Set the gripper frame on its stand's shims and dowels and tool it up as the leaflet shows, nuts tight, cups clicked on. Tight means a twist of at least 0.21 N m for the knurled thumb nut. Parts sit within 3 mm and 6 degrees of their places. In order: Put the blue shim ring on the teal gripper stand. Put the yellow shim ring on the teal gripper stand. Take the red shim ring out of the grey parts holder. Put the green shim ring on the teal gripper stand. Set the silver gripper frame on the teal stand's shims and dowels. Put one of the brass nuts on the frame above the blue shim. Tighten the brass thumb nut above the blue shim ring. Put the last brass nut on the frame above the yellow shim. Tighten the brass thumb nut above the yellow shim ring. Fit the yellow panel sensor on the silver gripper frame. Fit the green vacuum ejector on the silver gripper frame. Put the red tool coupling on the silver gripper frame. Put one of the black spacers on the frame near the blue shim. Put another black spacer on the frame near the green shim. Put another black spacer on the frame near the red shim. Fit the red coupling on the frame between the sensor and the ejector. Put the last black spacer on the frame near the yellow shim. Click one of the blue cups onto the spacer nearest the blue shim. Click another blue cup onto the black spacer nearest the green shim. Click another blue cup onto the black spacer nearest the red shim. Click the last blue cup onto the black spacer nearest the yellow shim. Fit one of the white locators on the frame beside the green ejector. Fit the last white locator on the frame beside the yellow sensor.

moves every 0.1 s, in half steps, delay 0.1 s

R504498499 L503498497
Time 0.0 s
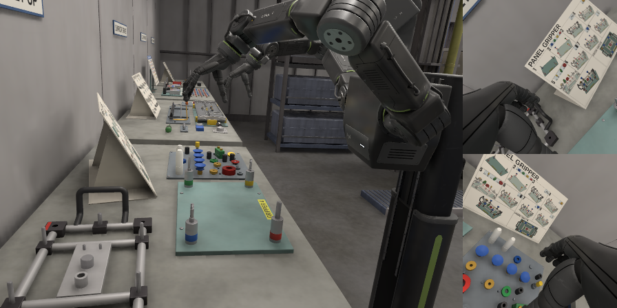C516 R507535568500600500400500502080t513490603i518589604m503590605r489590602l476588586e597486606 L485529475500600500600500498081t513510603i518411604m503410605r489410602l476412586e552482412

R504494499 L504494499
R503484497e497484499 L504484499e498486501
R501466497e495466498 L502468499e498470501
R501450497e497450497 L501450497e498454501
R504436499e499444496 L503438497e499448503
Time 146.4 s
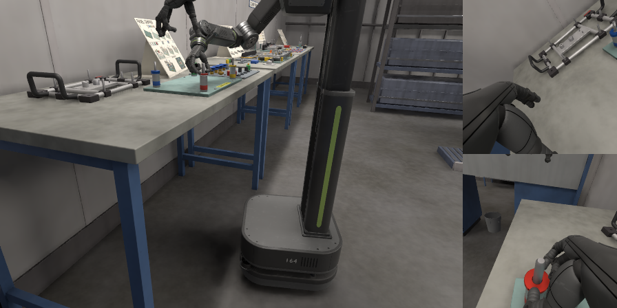C524 R478539514542585467439500421017t514518591i515559592m505537559r492535552l482534548e519507606 L468504453500600500599500490081t513510603i519411604m505410605r491462582l478455585e553456407

Ll501504474
Ll500500493
Rt500501500 Lr500499496l500500498
Rt500500502i500500503m500500503 Lr500500498
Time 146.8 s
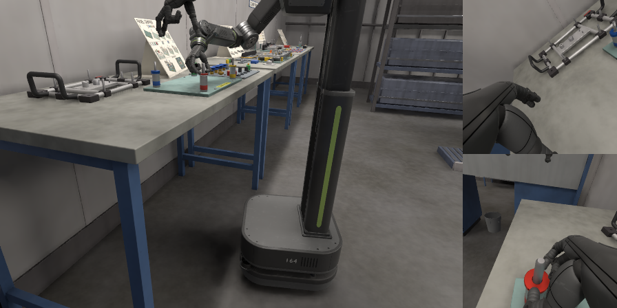C524 R478539514542585467439500421017t514518591i515559592m505537559r492535552l482534548e519507606 L468504453500600500599500490081t513511603i520411604m505410605r492467558l482468552e553456407

Rt502492510i500510511m499502518 Lr500500498l500500499
Rt500483513i502523513m499517538r500500501l500500501 Lr500500499l500500499
Rt499475510i504525508m500543541r500500502
Rt498479504i504519501m501551528
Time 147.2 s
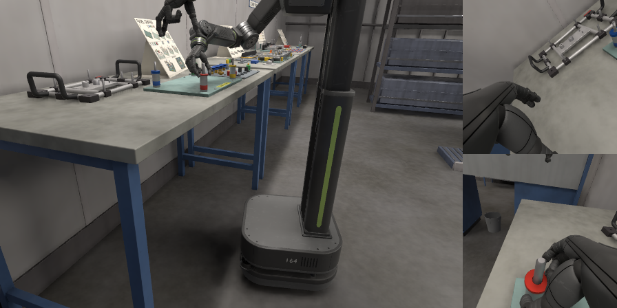C524 R478539514542585467439499421038t515507602i515575605m504541585r492535553l482534548e519507606 L468504453500600500599500490081t513511603i520411604m505410605r492467556l482468550e553456407

Ri504507500m501545516l500500501
Rt499495499i502502500r500499501
Ri501502499m500518499
Ri500502499m500504499l501499501
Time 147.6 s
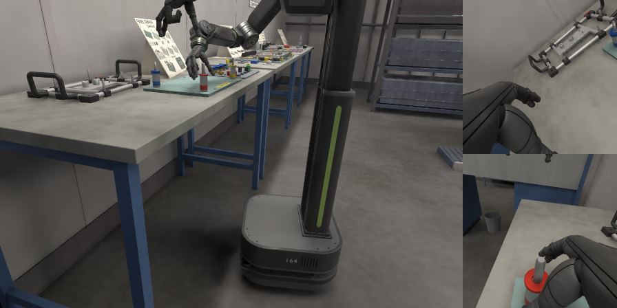C524 R478540514542585467439500421080t513490603i520587605m505590606r492534555l482534549e519507606 L468505453500600500599500490081t513511603i520411604m505410605r492466556l482468550e553456407

hold
Ri500500501m500498500
hold
Ri501500500
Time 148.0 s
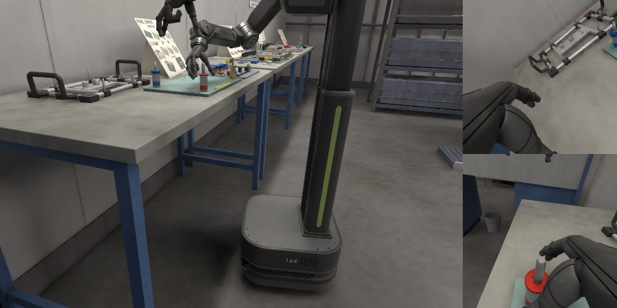C524 R478539514542585467439500421080t512490603i520590604m505590605r492534555l482533550e519507606 L468504453500600500599500490081t513511603i520411604m505410605r492466556l482468550e553456407

R500498500 Lt500498501i500505501m500502500
R501490501i500502499 L499492504500504497500t500493501i500510501m500508500
R501478501 L496484510499510493500t500489501i500514501m500512500
R501458504503498503500i500503499 L483478523497520489500t500488501i500512500m500512500
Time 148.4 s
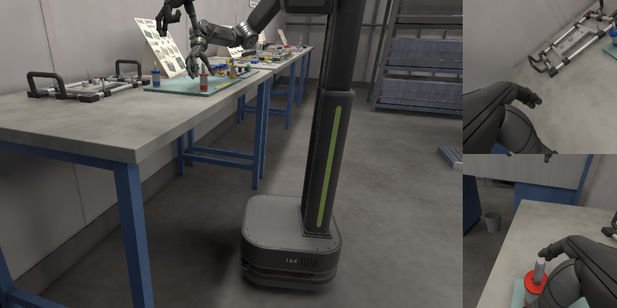C524 R478538514542585467439500421080t512490603i520586605m505590605r492534555l482533550e519507606 L468503454502600500599498487072t513504604i520421606m505418605r492466556l482468550e551455407

R499440507504496504500t500506501i500499500m500497500 L470480535494530483500t500488500i500511500m500512500
R490424524511490508500t500512501i500494500m500491500 L459484544493536479500t500488500i500510500m500512500
R480416545517484514500t500515501i500489500m500487500 L454488550491538477500t500489500i500505500m500511500
R469418574523480520500t500513500m500487500e449428545 L452494554490538479500t500495500i500504500m500505500
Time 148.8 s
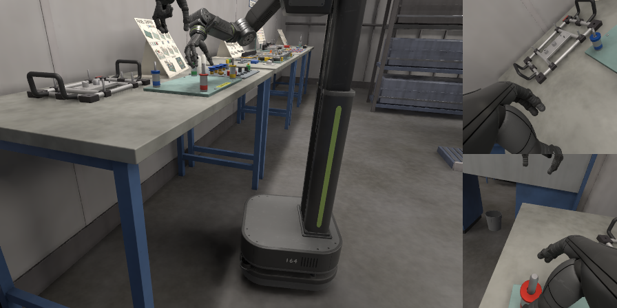C524 R476526517539588474442501418067t513500605i519579606m505582605r492534555l482533550e514501609 L462501460513599495594486469045t513490605i520433606m505432605r492466556l482468550e537447408

R461424593526476523500t500512500i500492499m500487500e445402564 L454498555489540480500t500496500m500503500
R455436608527476521500t500506500i500489500m500488500e447380577 L455502557487540482500t500494499i500504499m500503499
R451444615527476521500t500507500i500499500m500499500e459380575 L455504557487540482500t499500500i500501500m500501500
R450452619528476523500t501519497i500494500m500495499r500500499l500500499e473384569 L454506555486540483500t500495500i500503500m500503500
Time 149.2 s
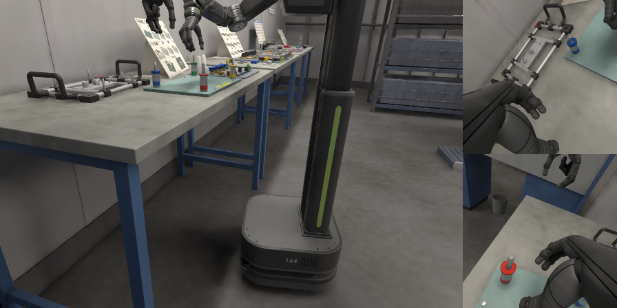C524 R468515535529596493454508412045t513511605i520569606m505568605r492534555l482533550e505483621 L453501469523596483581472449036t513485604i520436605m505436605r492466556l482468550e518439416

R448458620528474523500t500503500m500496500r500500501l500501500e485388561 L455508554483540483500t500501500i500499500m500499500
R447464622528474523500t501508499i500493500m500493500r499500500e493396552 L455510554482540485500
R448468623528476523500t499493501i500497500m500498501r500500501l500500501e502408547 L458514554482538485500t500502500
R448472623528476523500e507426538 L458514554482538487500
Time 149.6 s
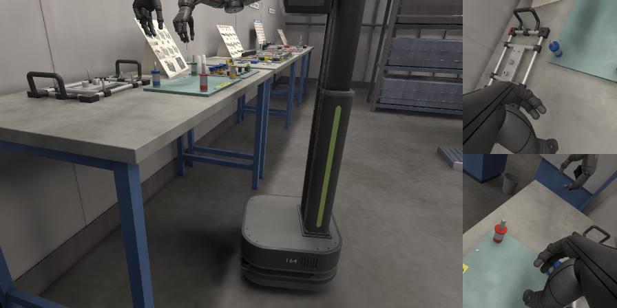C524 R459510553517598510464516408032t513520604i520565605m505564605r492534555l482533550e503469629 L446503476527591469565459436037t513485604i520436605m505435605r492466556l482468550e505435425

R448476623530476521500e511436534 L459516555480540489500
R448480623530476521500t500497500e511440528 L459518555479540490500
R447484625530476521500e511442525 L459520552479540490500
R448488623530476521500 L459522552477540492500e442512601
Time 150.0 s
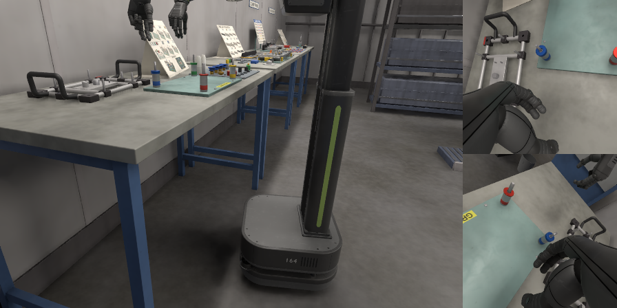C524 R449506575501596528475528407037t512514604i520564605m505565605r492534556l482533550e506457636 L438506485525584452545446429038t513486604i520435605m505435605r492466556l482468550e492434440

R448492623530476521500 L461524551477540494500
R451496618528478520500 L462526550476540496500
R457504609527478518500 L463530548477540497500
R464510591523482517500 L465532547476540499500
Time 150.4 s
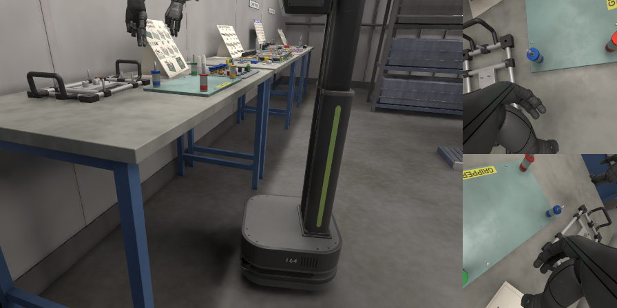C524 R439505597485589543484540410038t512514604i520564605m505565605r492534556l482533550e509451640 L430510493515575436525435429038t513486604i520435605m505435605r492466556l482468550e482437457

R471514572520486514500 L466536545475540500500
R480518548514490511500 L469540543475540500500
R490518527510492507500 L470544538475540503500
R497512511 L475550534476540504500
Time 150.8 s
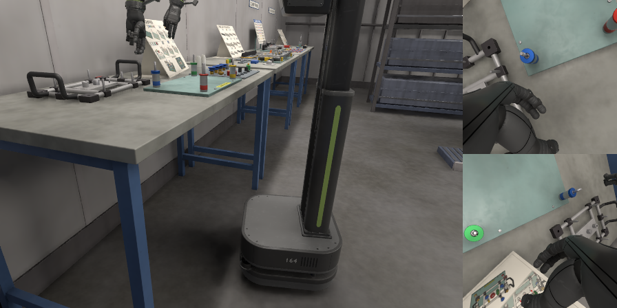C524 R433508610473582550488549414038t512514604i520564605m505565605r492534556l482533550e511452642 L423517502497564423506423436038t513486604i520435605m505435605r492466556l482468550e477445477

L480556528477540506500
L487554521479536507500
L494548511482532507500
L499536504487522507500
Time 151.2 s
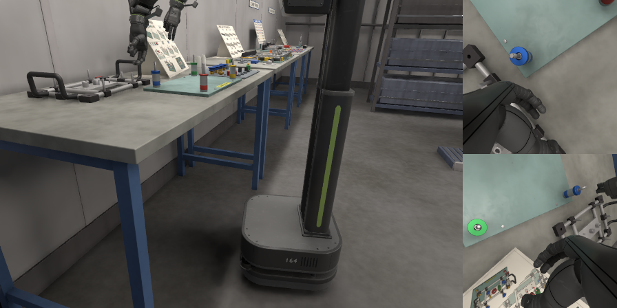C524 R433508611472582551489550414038t512514604i520564605m505565605r492534556l482533550e511452642 L419525506480554418496416446038t513486604i520435605m505435605r492466556l482468550e477451486

L501522499493514504500e501510518
L503510497e501506510
Le500502508
L503500497500502500500
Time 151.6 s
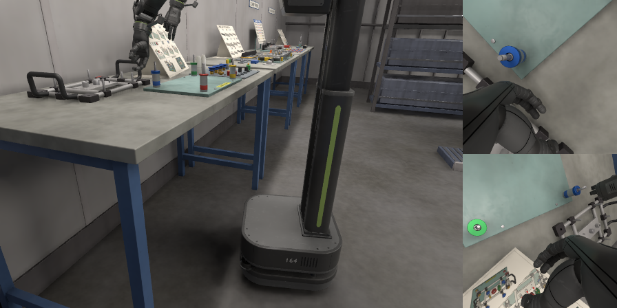C524 R433508611472582551489550414038t512514604i520564605m505565605r492534556l482533550e511452642 L418529507472549418494413450038t513486604i520435605m505435605r492466556l482468550e477453489

hold
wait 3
R503498497
R503498494 L504498496
hold
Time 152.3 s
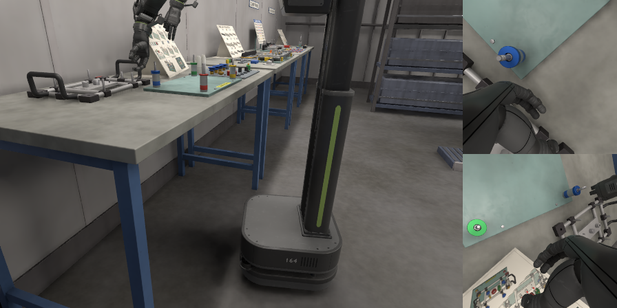C524 R433508611472582551489550414038t512514604i520564605m505565605r492534556l482533550e511452642 L418529506471549418493413450038t513486604i520435605m505435605r492466556l482468550e477453489

hold
hold
hold
B501502500
B506508498
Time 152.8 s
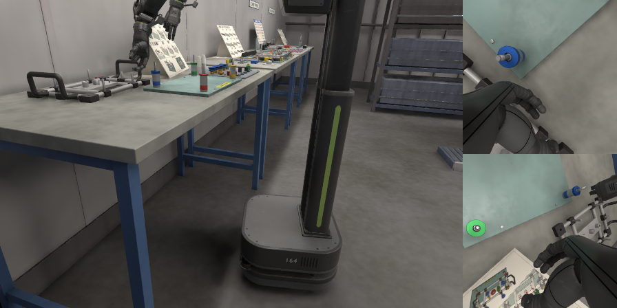C524 R433508610472582551489550414038t512514604i520564605m505565605r492534556l482533550e511452642 L418529506471549418493413450038t513486604i520435605m505435605r492466556l482468550e477453489

B514517496
B522527493
B528535492
B533542490
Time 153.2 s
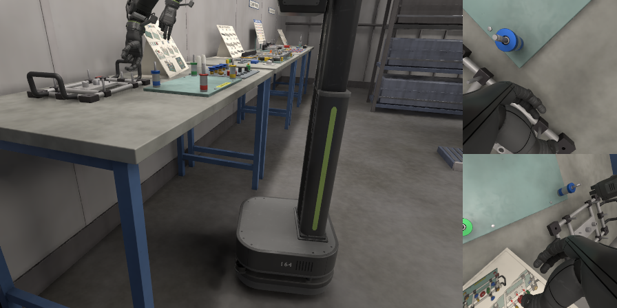C524 R427508605473582551487550414038t512514604i520564605m505565605r492534556l482533550e505452637 L411529501470549418493413451038t513486604i520435605m505435605r492466556l482468550e471453484

B538548489
B541551487
B541552487
L503498500 B540551488
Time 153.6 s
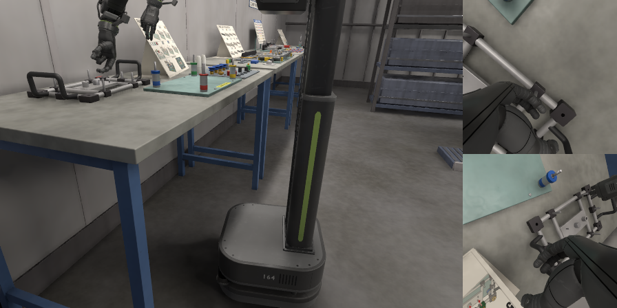C524 R411508591475582552485550415038t512514604i520564605m505565605r492534556l482533550e492452621 L391529488467549419491413451038t513486604i520435605m505435605r492466556l482468550e452453470

B539549489
B536544489
B530538491
B524530493
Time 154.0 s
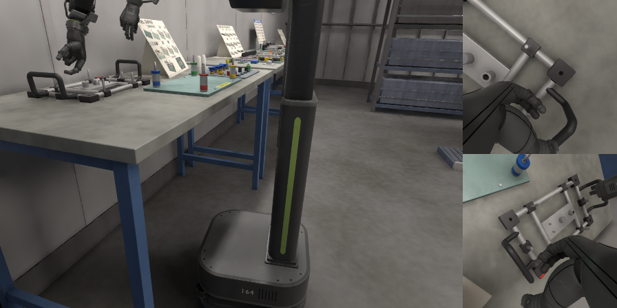C524 R393509577477581553482550415038t512514604i520564605m505565605r492534556l482533550e473452603 L369530475465550421489414451038t513486604i520435605m505435605r492466556l482468550e427453453

B517522495
B509512497
hold
hold
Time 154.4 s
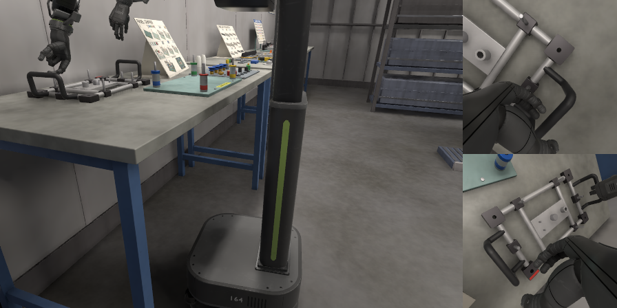C524 R388508573478581554481550416038t512514604i520564605m505565605r492534556l482533550e469452599 L364530471464550421488414451038t513486604i520435605m505435605r492466556l482468550e421452448

hold
hold
hold
hold
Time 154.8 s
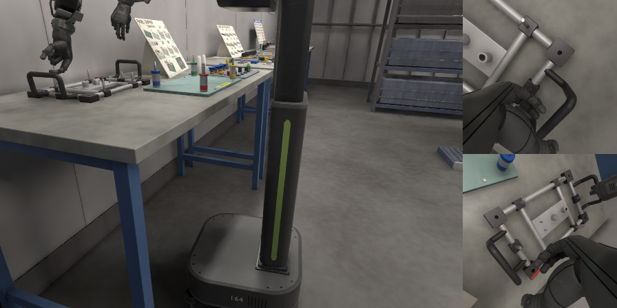C524 R389508574477582553481550415038t512514604i520564605m505565605r492534556l482533550e469452599 L364529472464549421489413451038t513486604i520435605m505435605r492466556l482468550e421453449

hold
hold
hold
hold
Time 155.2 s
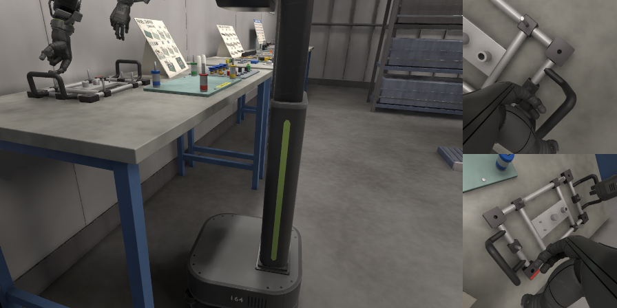C524 R389508574477582553481550415038t512514604i520564605m505565605r492534556l482533550e469452599 L364529472464549421489413451038t513486604i520435605m505435605r492466556l482468550e421453449

hold
hold
R503508497 L503502500
R504518499 L504504501
R504536499 L504508501
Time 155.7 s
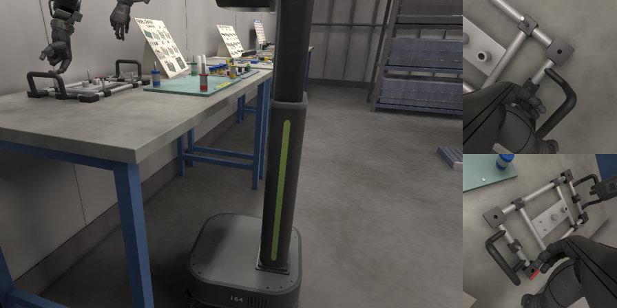C524 R389509574477582553481550415038t512514604i520564605m505565605r492534556l482533550e469452599 L364529472464549421489413451038t513486604i520435605m505435605r492466556l482468550e421453449

R503550497 L503510500
R503564497
R503570497
R504566499
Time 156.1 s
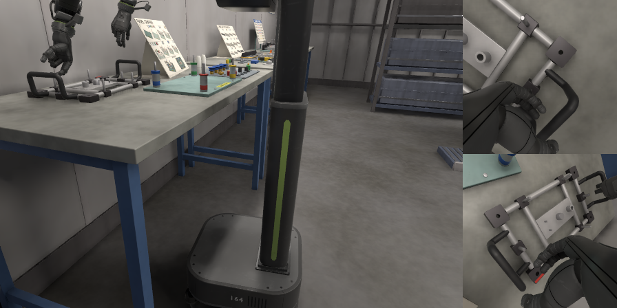C524 R389518574478582553481550416038t512514604i520564605m505565605r492534556l482533550e468458597 L364531472464549421489413451038t513486604i520435605m505435605r492466556l482468550e421454450

R503554497
R503538497
R503524497
R503512497
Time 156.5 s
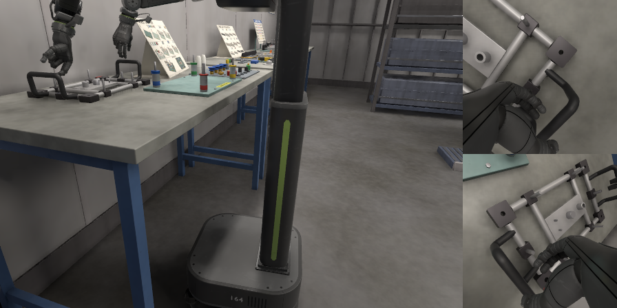C524 R389527574478582553481550416038t512514604i520564605m505565605r492534556l482533550e468461596 L364531472464549421489413451038t513486604i520435605m505435605r492466556l482468550e421454450

hold
hold
hold
R503508503500502500500 L500508494
R503518508 L494516489500502500500
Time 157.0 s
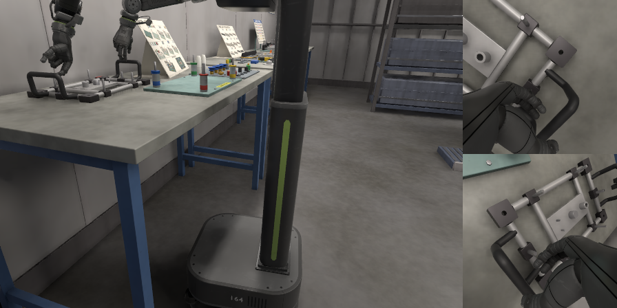C524 R389529574477582553481550415038t512514604i520564605m505565605r492534556l482533550e468462596 L364531472464549421489413451038t513486604i520435605m505435605r492466556l482468550e421455450

R501528513 L490524482
R499532518501502501500t500503500i500497500m500497500 L486524475t500497500i500502500m500502500e506536497
R496536518t500505500i500495500m500495500 L486524469t500495500i500504500m500504500
R494534520t500505500i500495500m500495500 L487522465t500495500
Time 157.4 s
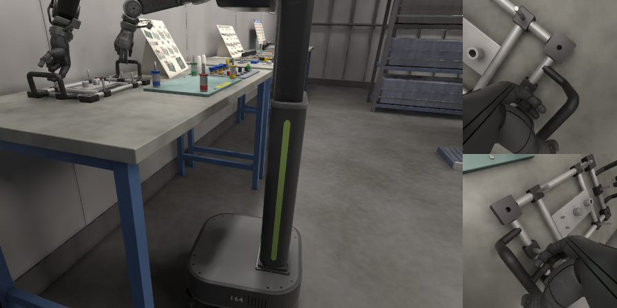C524 R389533576478582553480550416037t512514604i520564605m505564605r492534556l482533550e468464596 L362535470463549421488413451037t513485604i520436605m505435605r492466556l482468550e422458450

R494528517500500500500t500504500i500495500m500495500 L490516468t500495500i500504500m500504500
R496520513t500504500i500495500m500495500 L494512475t500496500i500504500m500504500
R499510507t500504500i500495500m500495500 L497506486t500496500i500504500m500504500
R501504501t500504500i500495500m500494500 Lt500496500i500504500m500504500
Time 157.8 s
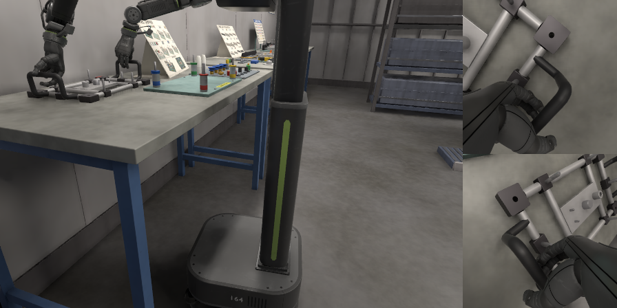C524 R388539580478582554480550416025t513520604i520557605m505558605r492534556l482533550e467467594 L360538465463549421488413451026t513480605i520441605m505440605r492466556l482468550e422462448

Rt500504500i500495500m500494500 L503498497t500496500i500504500m500504500
Rt500504500i500494500m500494500 Lt500496500i500504500m500504500
Rt500504500i500494500m500494500 Lt500496500i500504500m500504500
Rt500504500i500494500m500494500 Lt500496500i500504500m500504500
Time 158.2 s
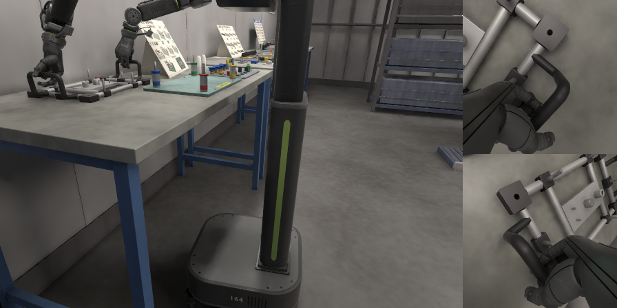C524 R387540580478581554479550416014t513524604i520551606m505551606r492534556l482533550e467467594 L360539465463549421488413451017t513475605i520446605m505445605r492466556l482468550e422462448

Rt500504500i500494500m500494500 Lt500495500i500504500m500504500
Rt500505500i500494500m500494500 Lt500495500i500504500m500504500
Rt500505500 Lt500495500i500504500m500504500
Rt500505500i500498499 Lt500495500i500504500m500504500
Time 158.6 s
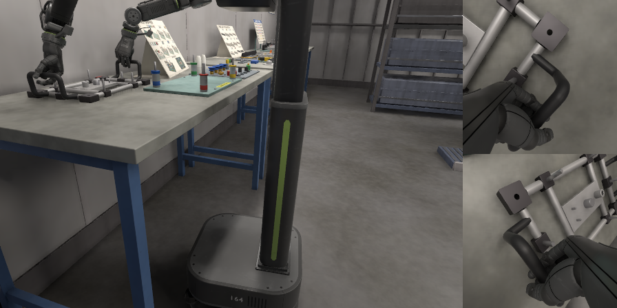C524 R387540580478581554479550416001t513530605i520544606m505543606r492534556l482533550e467467594 L360539464463549421488413451006t513469605i520451605m505451605r492466556l482468550e422462448

Rt500505500 Lt500495500i500504500m500504500
R503494500t501511496i498492497m499494497r500500499l500500499 L504496499t499500500i500505500m500505500
R501488499t503526487i496486494m498487492r500500498l500500498 L504488499t500500499i500505500m500505500
R503478497t506537475i494479489m498482486r500500497e496486501 L504480499t501490497i499502499m500502499
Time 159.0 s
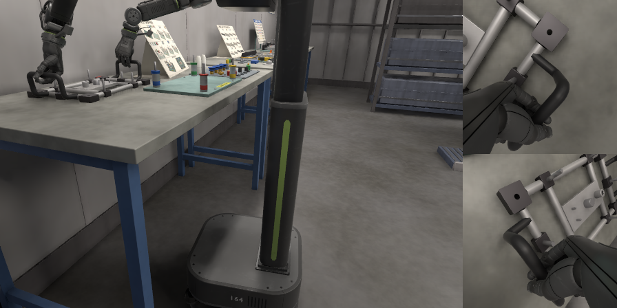C524 R387539580478581554479550416000t513533605i520543605m505541605r492534556l482533550e467467594 L360538464463549421488413451000t513467605i520455605m505455605r492466556l482468550e422462448

R503464497i492477488m498483487l501500498 L503466497t503476489i497509495m499507495r500500498l501499498
R504446496t504532478i491476486r500500497l501500498 L504452496t505464478i495519489m499513490
R506430494t504530480m498486490 L507432496t505465475i495525486m498517487r500500497
R506408491m498487491r500500498l500500498 L508410500t504471479i495526487l500500498
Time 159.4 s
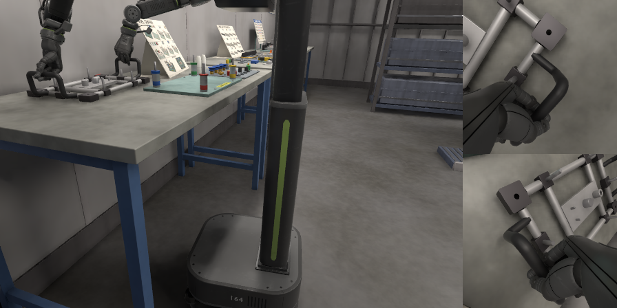C524 R387535581478582554479550416000t514538602i521543606m505536602r492533552l483533547e468463596 L359534464463549421488413452000t514457601i520452606m504458603r492466554l482467548e421457444

R506396491t504531479i492477487r500500498l500500498 L510398501t504472480i495524488m499515491r500500498
R504392493e494474503 L507396501m499514492r500500498l500500498e497442489
R504394493r500500498l500500498e496458504 L507396501r500500498l500500498e499444490
R508398491e499454504 L510398501e501442493
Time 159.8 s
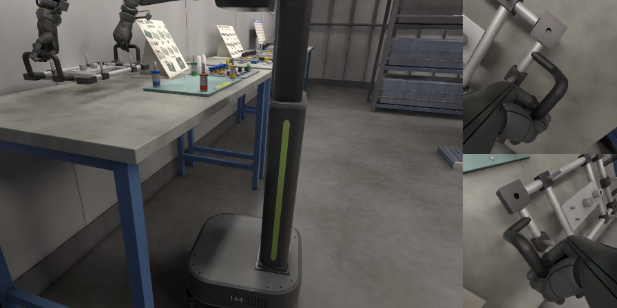C524 R387521581478581554479550416000t514538602i520542605m505536602r492533550l482533545e469459598 L359520464463549421488413452000t514457601i520452605m505459602r492467552l482467547e420449440

R520400489e504452510 L523402497m499514491r500500498l500499498e504432487
R540412483i492476486r499501499l500501499e517464517 L542414491e508428475
R569436476e535476527 L571438486e514422466
R592462470e550486532 L595464478t503472480r500499498l500499499e515430459
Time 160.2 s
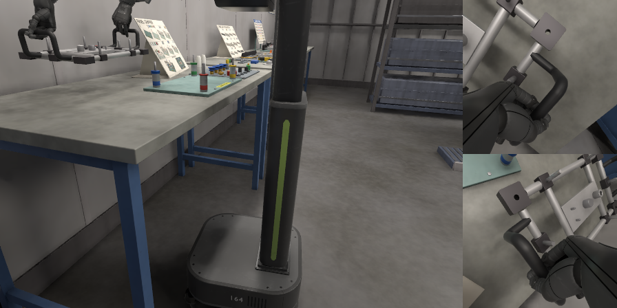C524 R389506580478581554479550416000t514538602i520543605m505536602r492533549l482533544e472451601 L361505464463549421488413452000t514457601i520452605m505459602r492467550l482466544e421436436

R605482466e557494534 L607482474e517442455
R609488464t503531480m498488492r500501499l500501499e558496532 L612490473e517456452
R609490464e558498529 L612492473e518464453
R609490464e558496527 L612492473e518470456
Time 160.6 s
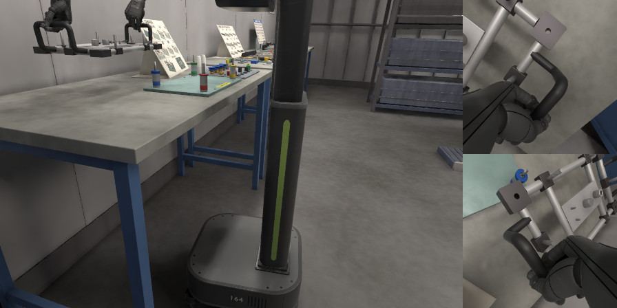C524 R406503576478581554479550416000t514538602i520542605m505536602r491534548l482534543e483450608 L378502459462549421489413452000t514457601i520452605m505459602r492466548l482465543e424425427

R607492466e557498522 L612494473r500499499l500500499e518474459
R609492464e557498520 L610494474e517476463
R607492466e554498517 L607494474e515480467
R603492467e551498514 L603492476e515480473
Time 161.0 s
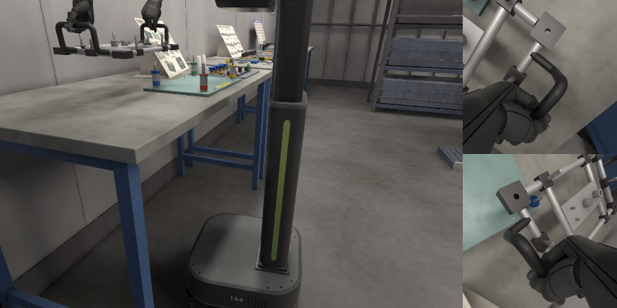C524 R426502570477581554479550416000t514537602i520542605m505536602r492535547l482535543e497449613 L398502454462549421489413452000t514457601i520452605m505459602r492465547l482465543e428419417

R589492470e544498510 L592492478e514486477
R573492474e533498507 L575494481e510488484
R552492481 L554494488t502472481r499499500e507488496
R534492486 L537494494e506486503
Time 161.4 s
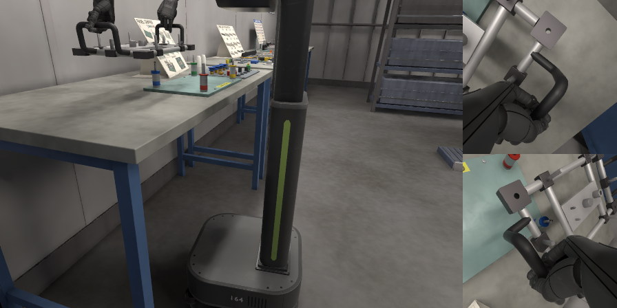C524 R439502567478581554479550416000t514538602i520542605m505536602r492535547l482535543e504449615 L411501450462549421488413452000t514457601i520453605m505459602r492465547l481465542e430417414

R518494490 L521494499e503490506
R510494493 Le501494504
hold
hold
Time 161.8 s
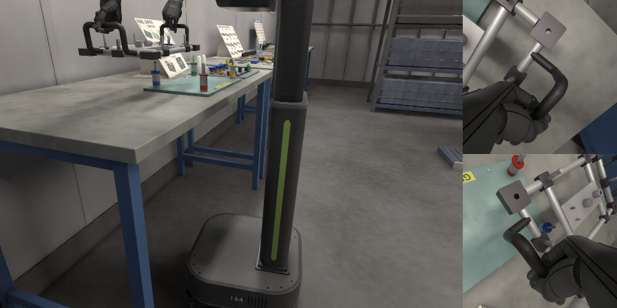C524 R443502566478581554479550416000t514538602i520542605m505536602r492535547l482535543e506449615 L415501449463549421488413452000t514457601i520453605m505459602r491464547l481465542e431415414

Rt503530481i492476486m498488492r500501499
B499499500
B496493501
B491483501
B484472502
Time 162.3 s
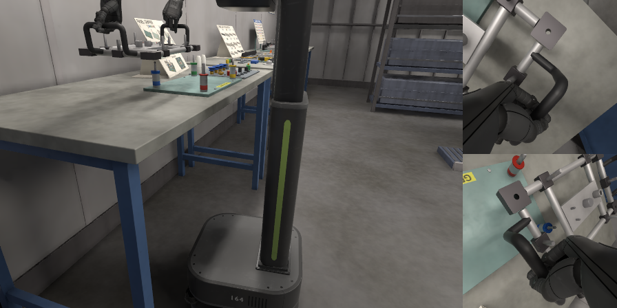C524 R444502566478581554479550416000t514537602i520542605m505536602r492536547l482535542e507449616 L416502449463549421488413452000t514457601i520453605m505459602r491464547l481465542e432415415

B478463503
B474455504
B471448504
Lt501472481i495524487m499513492 B469444504
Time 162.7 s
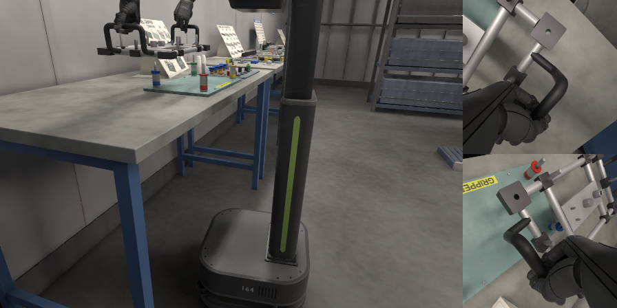C524 R455502578478581554480550416000t514537602i520542605m505536602r492536547l482535542e517449629 L428501461464549421489413452000t514457601i520453605m505459602r491464547l481465542e443414427

B468442505
B468443505
R503492494t502530481i492476485m498489492 B469445504
B471450503
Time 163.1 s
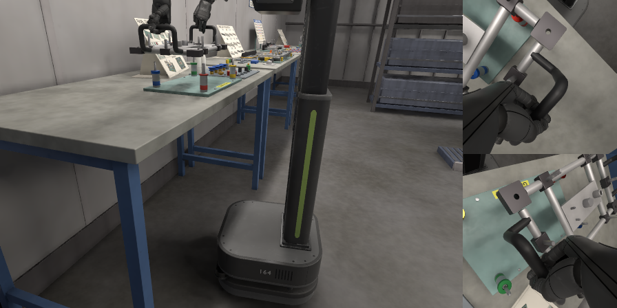C524 R471502599477581553481550415000t514537602i520542605m505536603r492536547l482535542e533449650 L446501481465549420489413452000t514457602i520453605m505459602r491464547l481465542e462415447

B475456503
B480465503
B485475503
B491485502
